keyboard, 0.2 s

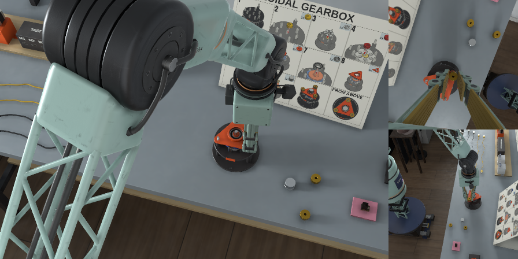R 78 1082 616, 0 100 0, -13 0 -99, 24. Camera 1204, -5 86 51, 100 6 0

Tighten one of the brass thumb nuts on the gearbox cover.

> e18 x12
